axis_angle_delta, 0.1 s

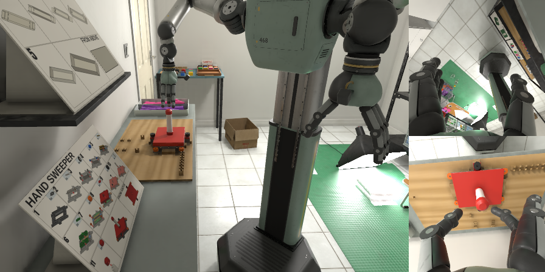R 254 -470 1028, 4 2 -100, 70 72 4, 53, tips 0 -37 144, 23 94 136, 0 35 146, -23 96 135. L 455 359 1158, 0 0 -100, 0 -100 0, 126, tips 0 76 145, 23 -74 147, 0 -74 147, -23 -74 147. Base. Camera 1032 502 1400, -66 -63 -41, -69 72 0

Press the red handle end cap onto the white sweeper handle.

right position: -4.3 -2.0 0.2; rotation: 0.91 0.15 -0.39 0.1; gripper: 5.5; thumb: 0.0 -0.1 0.0; index: 0.0 0.5 -0.4; middle: 0.0 0.1 0.0; ring: 0.0 0.4 -0.3
left position: -0.1 0.0 0.0
base: 0.0 0.0 0.0
